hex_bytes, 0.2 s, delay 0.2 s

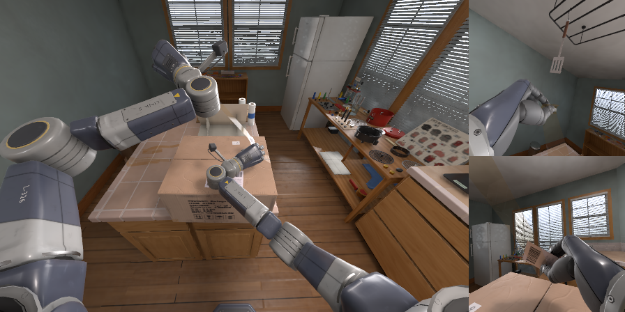R 93 429 536, 37 44 82, 77 -64 -1, 0, tips 16 41 123, 21 51 125, 5 50 124, -14 48 122, -27 49 110. L -177 91 553, -16 20 97, 75 66 -1, 0, tips 21 -45 122, 17 -53 124, 7 -45 63, -10 -43 55, -22 -42 51. Base. Head 0 41. Camera 1672, 0 66 75, 100 0 0

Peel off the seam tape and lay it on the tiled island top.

7AE8C08338CC806918FFF8008008008008008008008008008008008008008008008848B67DA7F280A7DDFFD800800800800800800800800800800800800800800800801800803800800
